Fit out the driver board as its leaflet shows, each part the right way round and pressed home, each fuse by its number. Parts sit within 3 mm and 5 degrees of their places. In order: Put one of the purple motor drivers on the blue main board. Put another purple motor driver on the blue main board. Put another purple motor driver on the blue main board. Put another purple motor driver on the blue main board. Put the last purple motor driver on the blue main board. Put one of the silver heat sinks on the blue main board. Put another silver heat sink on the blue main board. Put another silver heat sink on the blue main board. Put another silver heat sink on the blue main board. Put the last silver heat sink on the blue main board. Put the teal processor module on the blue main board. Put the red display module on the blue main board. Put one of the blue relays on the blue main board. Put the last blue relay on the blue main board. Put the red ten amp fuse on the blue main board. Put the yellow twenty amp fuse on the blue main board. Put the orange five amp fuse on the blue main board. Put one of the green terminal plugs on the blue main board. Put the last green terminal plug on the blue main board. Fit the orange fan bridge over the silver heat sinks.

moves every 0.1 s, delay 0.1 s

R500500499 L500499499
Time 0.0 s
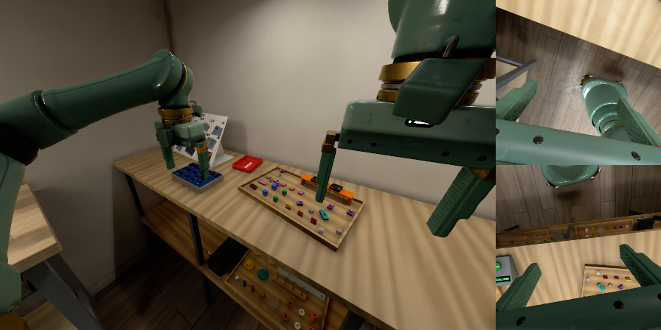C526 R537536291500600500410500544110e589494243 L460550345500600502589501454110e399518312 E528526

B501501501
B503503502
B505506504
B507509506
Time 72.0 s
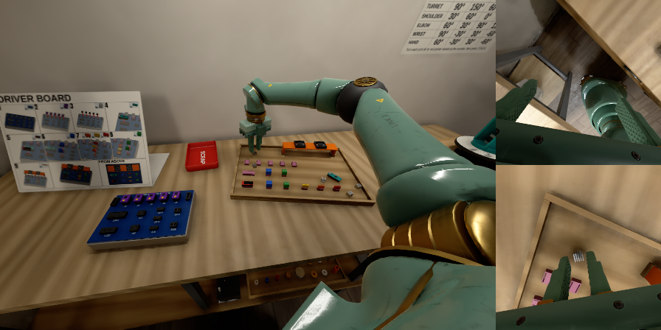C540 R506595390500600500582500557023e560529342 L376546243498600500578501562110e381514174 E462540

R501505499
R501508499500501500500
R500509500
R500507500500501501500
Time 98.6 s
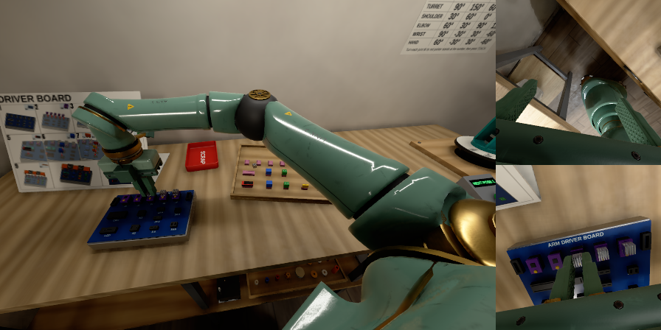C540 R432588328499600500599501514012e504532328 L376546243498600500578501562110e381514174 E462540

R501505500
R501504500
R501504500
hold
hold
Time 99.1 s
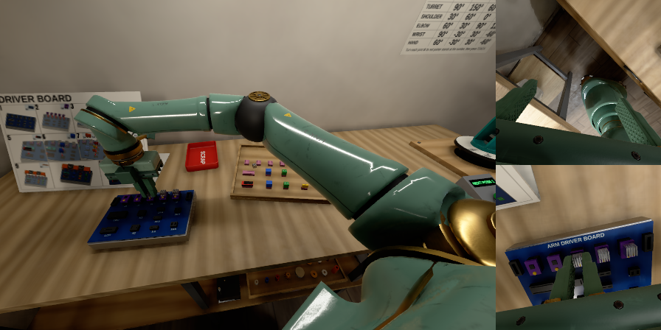C540 R431589328499600500599501514012e504532329 L376546243498600500578501562110e381514175 E462540

R501502501
R501500501
R501499501
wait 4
R501499501500501500514
R501499501500501500507
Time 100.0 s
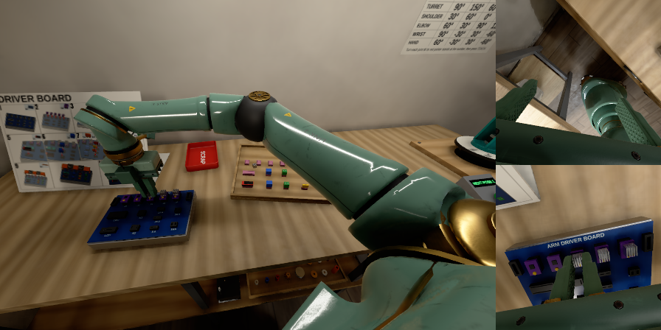C540 R432589328499600500599501514012e504532329 L376546243498600500578501562110e381514174 E462540

hold
hold
R500498499
R500495499
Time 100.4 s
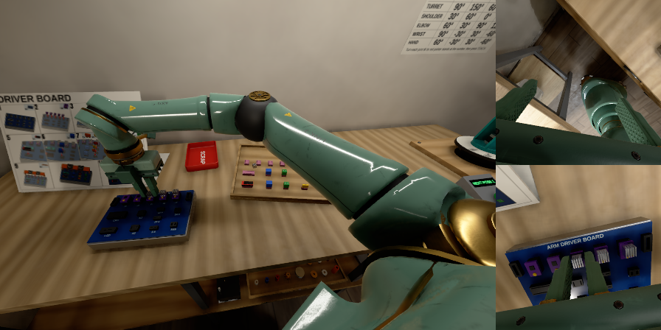C540 R432589328499600500599501513019e504532329 L376546243498600500578501562110e381514174 E462540

R501490500
R503485501500501500500
R509486505500504500500
R519492510500509500500
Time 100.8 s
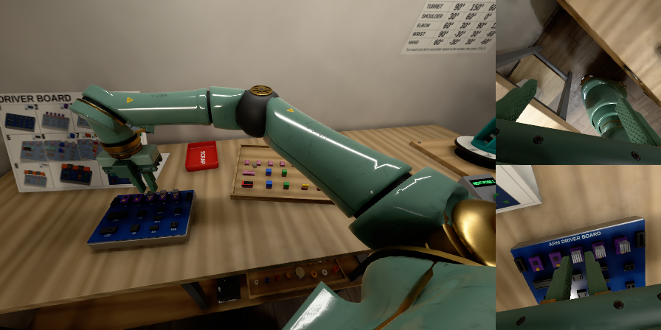C540 R433584328499600500599501512019e505530329 L376546243498600500578501562110e381514174 E462540

R530497517500515500504
R540499523500521500500
R546499527500524499500
R550499529500526499497
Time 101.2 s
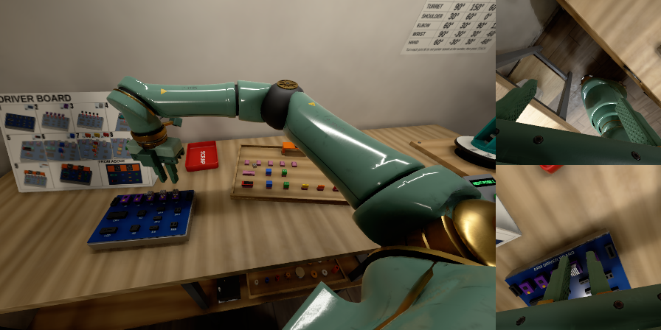C540 R447583337499600500599501486023e517529335 L376546243498600500578501562110e381514174 E462540

R551500529500526500500
R552500529499526500500
R552500529499526499500
R552500529500527499500
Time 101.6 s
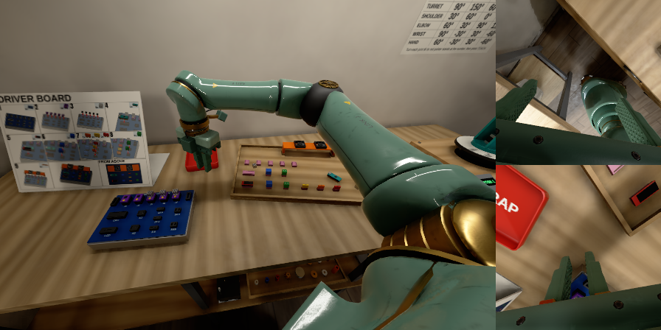C540 R469583349499600500586501449020e539531342 L376546243498600500578501562110e381514174 E462540

R551501529500527499500
R552503530500526499500
R549510528500525499500
R543520524500522499500
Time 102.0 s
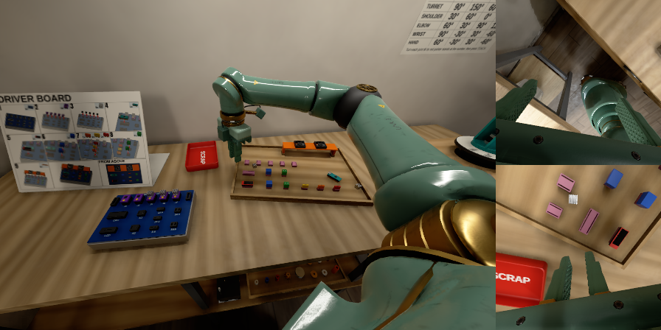C540 R492584362499600501559501419020e559533342 L376546243498600500578501562110e381514174 E462540

R533523519500517500500
R522521513500511500500
R512515507500506500500
R505508503
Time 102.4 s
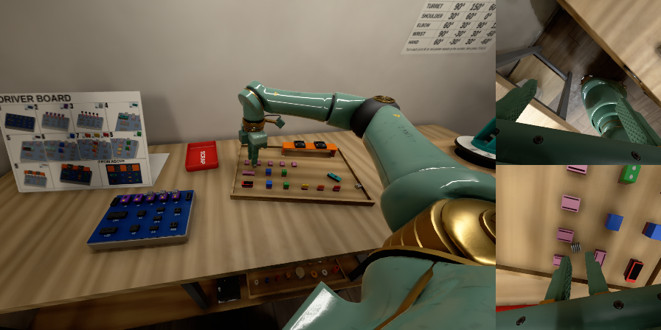C540 R505594369500600500539500408020e570538340 L376546243498600500578501562110e381514174 E462540

R501503501500501499500
hold
hold
hold
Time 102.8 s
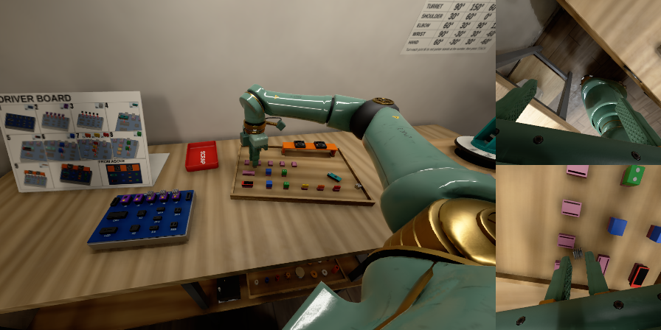C540 R506595370500600500537500407020e570539340 L376546243498600500578501562110e381514174 E462540

R501502499
R501506499
R500509499
R500509499
R500507500
